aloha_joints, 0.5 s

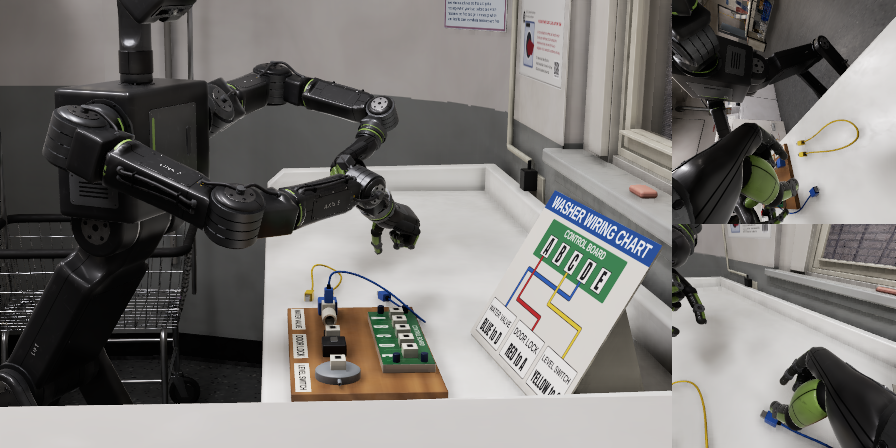R joints 69 1 -78 73 81 -44 22, 451 231 964, -34 39 -86, 63 77 10, 15, tips 15 26 125, 15 68 126, 6 44 75, -10 40 66, -21 39 60. L joints 34 98 -44 104 144 -83 -147, 320 372 1023, 40 -41 -82, 72 69 0, 17, tips 15 -24 125, 15 -70 126, 7 -43 74, -10 -40 66, -22 -39 59. Torso joints 454. Base. Camera 1174 -1719 1478, -39 90 -22, 92 40 0
[0.597, 1.707, -0.760, 1.811, 2.505, -1.455, -2.572, 0.18, 0.015, -0.024, 0.125, 0.015, -0.070, 0.126, 0.007, -0.043, 0.074, -0.010, -0.040, 0.066, -0.022, -0.039, 0.059, 1.204, 0.009, -1.368, 1.267, 1.412, -0.766, 0.376, 0.15, 0.015, 0.026, 0.125, 0.015, 0.068, 0.126, 0.006, 0.044, 0.075, -0.010, 0.040, 0.066, -0.021, 0.039, 0.060, 0.454, 0.000, 0.000, 0.000]

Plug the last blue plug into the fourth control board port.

[0.595, 1.706, -0.762, 1.810, 2.504, -1.453, -2.575, 0.18, 0.016, -0.024, 0.125, 0.015, -0.070, 0.126, 0.007, -0.043, 0.075, -0.010, -0.040, 0.066, -0.021, -0.039, 0.059, 1.202, 0.013, -1.371, 1.235, 1.509, -0.764, 0.494, 0.15, 0.015, 0.025, 0.125, 0.015, 0.068, 0.126, 0.006, 0.044, 0.075, -0.010, 0.040, 0.067, -0.021, 0.039, 0.060, 0.455, 0.000, 0.000, 0.000]
